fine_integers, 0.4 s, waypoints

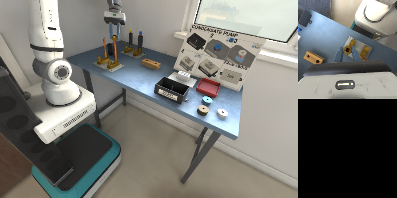R 416 -30 981, -42 -28 -87, -55 84 -1, 27. Camera -177 -624 1222, 67 36 -64, 54 -84 9
41562,-3016,98120,7473,-25241,2114,2658

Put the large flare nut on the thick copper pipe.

41599,-3028,97350,7474,-25243,2115,2379
